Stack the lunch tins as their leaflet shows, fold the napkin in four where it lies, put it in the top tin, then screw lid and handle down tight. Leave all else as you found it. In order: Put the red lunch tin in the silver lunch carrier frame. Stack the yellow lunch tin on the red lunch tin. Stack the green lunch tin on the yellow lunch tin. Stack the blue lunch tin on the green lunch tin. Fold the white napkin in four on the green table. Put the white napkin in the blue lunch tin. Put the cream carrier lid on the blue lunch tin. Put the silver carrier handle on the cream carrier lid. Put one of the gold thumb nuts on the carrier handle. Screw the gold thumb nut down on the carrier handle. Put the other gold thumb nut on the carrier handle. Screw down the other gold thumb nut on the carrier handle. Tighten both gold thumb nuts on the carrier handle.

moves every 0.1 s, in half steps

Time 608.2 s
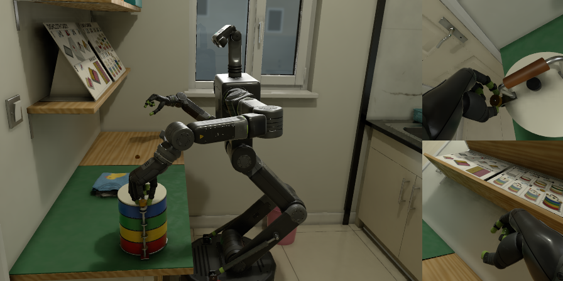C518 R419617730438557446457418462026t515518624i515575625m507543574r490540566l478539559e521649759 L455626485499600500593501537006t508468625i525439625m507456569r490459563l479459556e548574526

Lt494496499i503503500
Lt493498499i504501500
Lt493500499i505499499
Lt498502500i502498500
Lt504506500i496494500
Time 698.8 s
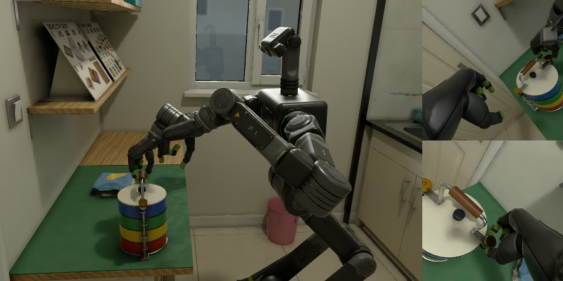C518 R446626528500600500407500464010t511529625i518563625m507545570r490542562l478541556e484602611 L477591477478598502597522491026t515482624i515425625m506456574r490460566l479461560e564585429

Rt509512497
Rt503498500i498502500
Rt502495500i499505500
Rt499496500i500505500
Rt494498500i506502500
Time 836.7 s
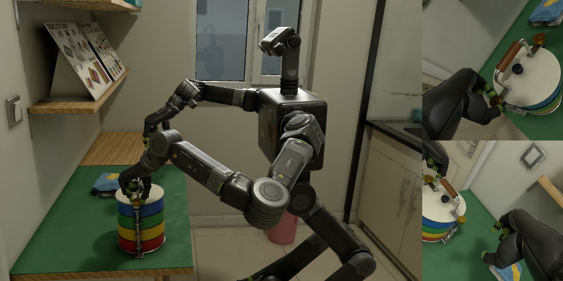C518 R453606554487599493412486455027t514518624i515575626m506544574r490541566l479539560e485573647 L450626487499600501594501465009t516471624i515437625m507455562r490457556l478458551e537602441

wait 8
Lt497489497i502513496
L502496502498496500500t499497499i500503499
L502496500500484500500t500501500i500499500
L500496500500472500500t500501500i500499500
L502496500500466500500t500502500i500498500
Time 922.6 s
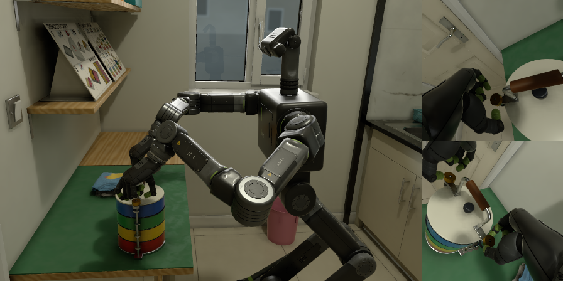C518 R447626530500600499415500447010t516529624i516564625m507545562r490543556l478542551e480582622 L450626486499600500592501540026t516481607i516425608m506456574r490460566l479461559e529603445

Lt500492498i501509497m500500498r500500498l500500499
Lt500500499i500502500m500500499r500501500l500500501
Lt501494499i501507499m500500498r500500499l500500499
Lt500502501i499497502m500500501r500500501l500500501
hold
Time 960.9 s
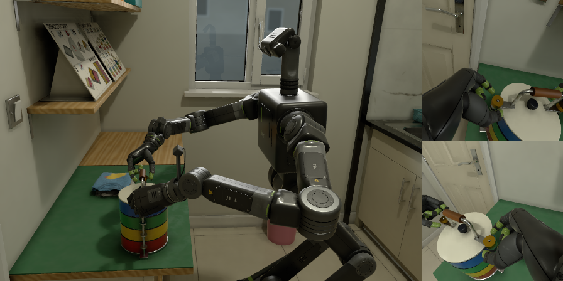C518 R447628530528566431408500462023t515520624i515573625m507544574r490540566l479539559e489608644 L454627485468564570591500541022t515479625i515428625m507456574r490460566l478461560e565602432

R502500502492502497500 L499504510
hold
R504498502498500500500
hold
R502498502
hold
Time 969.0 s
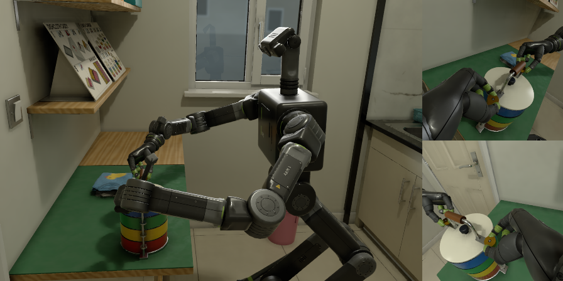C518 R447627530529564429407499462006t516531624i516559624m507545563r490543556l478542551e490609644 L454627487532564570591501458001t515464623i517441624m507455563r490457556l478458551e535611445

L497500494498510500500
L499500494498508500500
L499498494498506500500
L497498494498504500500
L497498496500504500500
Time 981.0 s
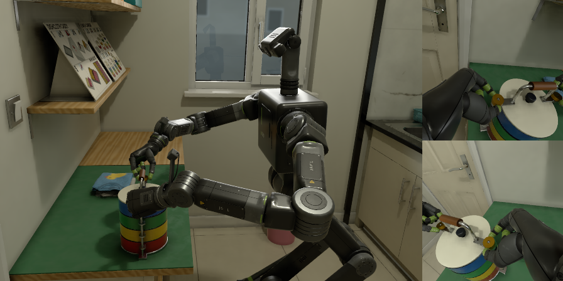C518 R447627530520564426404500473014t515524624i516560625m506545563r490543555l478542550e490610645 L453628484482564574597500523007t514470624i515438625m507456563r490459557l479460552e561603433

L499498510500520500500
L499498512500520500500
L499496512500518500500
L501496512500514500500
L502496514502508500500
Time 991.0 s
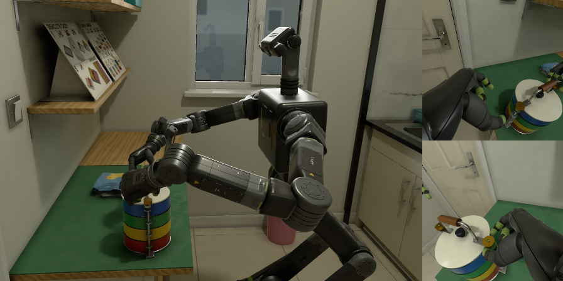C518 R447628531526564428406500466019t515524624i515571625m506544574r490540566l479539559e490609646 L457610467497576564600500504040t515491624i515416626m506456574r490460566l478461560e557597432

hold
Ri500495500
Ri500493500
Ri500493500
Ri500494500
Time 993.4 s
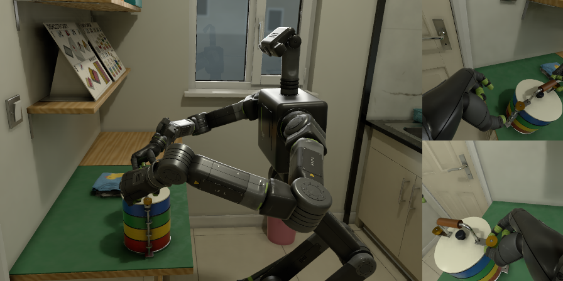C518 R448628530518564425403500477008t515529623i516559625m507545563r490542556l479541551e491611645 L457610467497576565600500504040t515491624i515416626m506456574r490460566l478461560e557597432

R499496512500520500500
R499496512502520502500
R499496512502518502500
R497496512500512500500
hold
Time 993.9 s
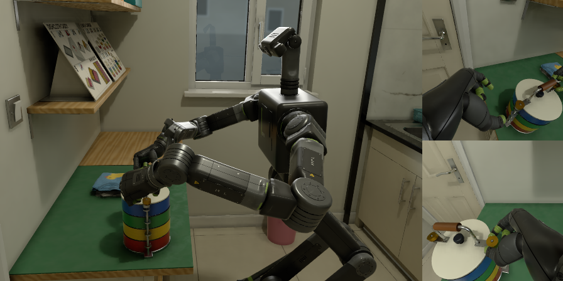C518 R448628530509564424401500488008t514529623i516558625m507545563r490542556l479541551e492615644 L457610467497576564600500504040t515491624i515416626m506456574r490460566l478461560e557597432

hold
R499496512502510502500e500500500
R500496514502518502500t506533486i507467482r499501499l500501500
R500496514500522502500
R500496514500522500500
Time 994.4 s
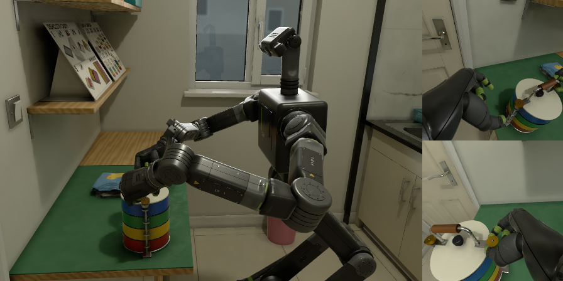C518 R448628530501564423400500499007t514530623i516558625m507545563r490543556l478542551e493617643 L457610467497576564600500504040t515491624i515416626m506456574r490460566l478461560e557597432

R501496512500522500500
R499494512500522502500
Rt502523489i505479488
R494500513502508500500i504483490
R492506515t505525488i504482489
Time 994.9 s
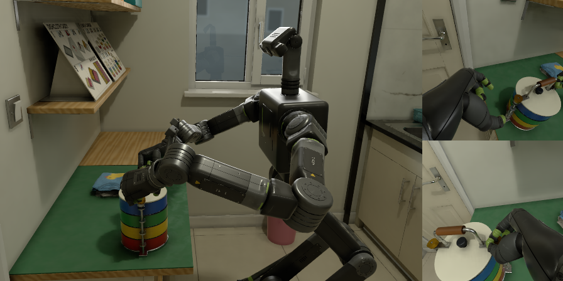C518 R449626530492563423400499509000t514539621i519541620m507545563r489543555l478542551e493619639 L457610467497576564600500504040t515491624i515416626m506456574r490460566l478461560e557597432

Rt505527487i504481488
Rt501494503i498510506m500498511r501497511l501497509
R492506513t501491503i496523505
R495502509t502487502i497527504l500498506
R495500507t502485501i496534504l500500502
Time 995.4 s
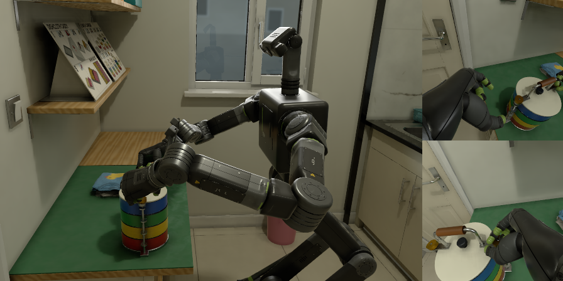C518 R449626530492564423401500510000t514530624i518545620m507543573r490540566l479539559e493619639 L457610467497576564600500504040t515491624i515416626m506456574r490460566l478461560e557597432

R494498503t501483500i496547503
R496498500t500484500i497547499
R500490496i499521499
R502486500500498500500i500498501
R503482506500494500500i501488503e493484509
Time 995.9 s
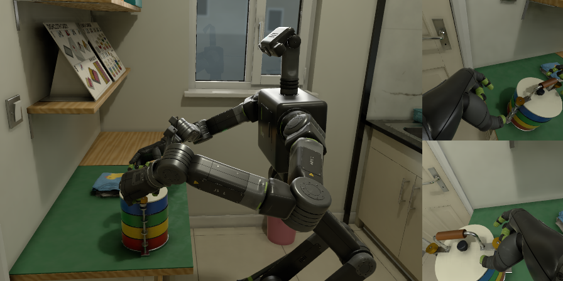C518 R448624530493564424400500510043t515510624i514591624m507543574r490540566l479539560e492618638 L457610467497576564600500504040t515491624i515416626m506456574r490460566l478461560e557597432

R501478512500490500500i501491502
R498476514500488500500
R496478516498486500500i500498500
R498482516500484500500
R501486512500488502500
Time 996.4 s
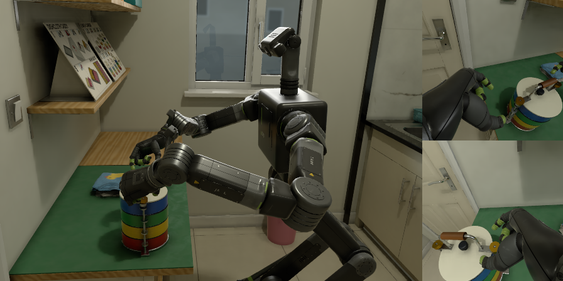C518 R448620533501564423400500499039t515510624i515584625m507543574r490540566l479539560e491613643 L457610467497576564600500504040t515491624i515416626m506456574r490460566l478461560e557597432

R501492508
hold
hold
R501490508t500497500i500503500 L506494503498500500500t500503500i500497500
R500480516t500491500i500508500 L510490501496500502500t500509500i500491500
R498464530500498500500t500486500i500513500 L516480498492498501500t500514500i500487500
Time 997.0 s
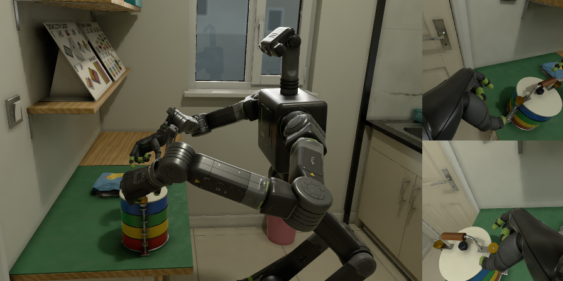C518 R447618535502564423400499497044t515506624i515588625m507543574r490540566l479539560e491612645 L458610467497577564600500504045t515494624i515412626m506456574r490460566l478461560e558596431

R501452542504496500500t500488500i500512500e496460534 L521472492490496499500t500512500i500489500
R505444555512494501500 L527466489488496499500
R510446564520490502500i500502500 L530466487486496500500
R512448568526484503500 L530464485486496500500
R512448570528482503500 L528464485486496498500
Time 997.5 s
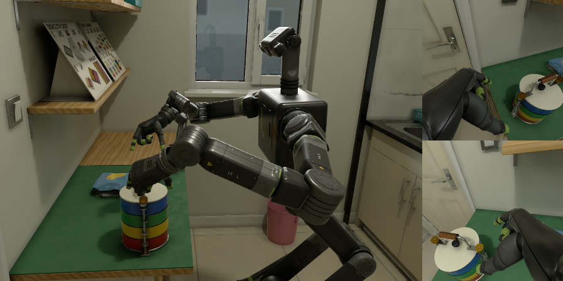C518 R449606549506573432401499490062t515494624i515600625m507543574r490540566l479539560e491599656 L464603463495584555600501508062t515506624i515401626m506456574r490460566l478461560e563590429

R511450572530482506500 L528464485486496498500
R512456568530482506500 L528464487486496500500
R510458564528484503500 L528466487486498500500
R509464556526486503500 L527470489488498499500
R507474541520490502500 L521478492492498499500
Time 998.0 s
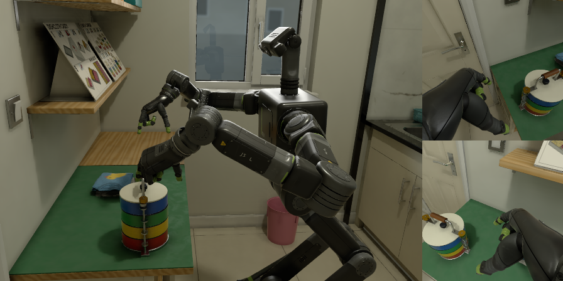C518 R452595566511588454403499475062t515494624i515600625m507543574r490540566l479539560e492586663 L470595459494589544599501511062t515506624i515401626m506456574r490460566l478461560e567585428

R505482527512492501500 L515484496494498499500
R502490514506496501500
hold
hold
hold
hold
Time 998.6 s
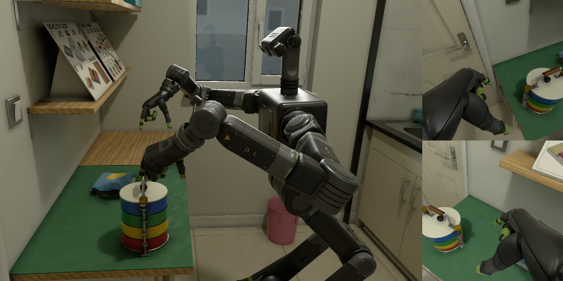C518 R452593569512591460404500472062t515494624i515600625m507543574r490540566l479539560e493584664 L472593458494591542599501512062t515506624i515401626m506456574r490460566l478461560e569584428

hold
hold
L502498500
hold
hold
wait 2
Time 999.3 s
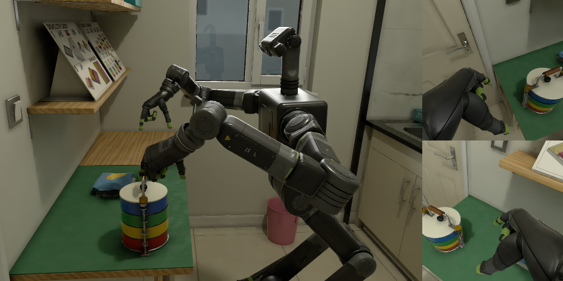C518 R452593569512591459404500472062t515494624i515600625m507543574r490540566l479539560e493584664 L472593458494591542599501511062t515506624i515401626m506456574r490460566l478461560e569584428

hold
hold
hold
hold
hold
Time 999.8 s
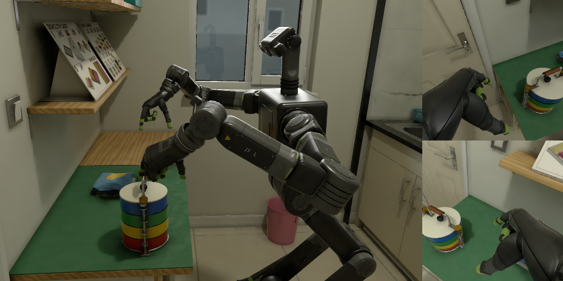C518 R452593569512591459404500472062t515494624i515600625m507543574r490540566l479539560e493584664 L472593458494591542599501511062t515506624i515401626m506456574r490460566l478461560e569584428

done
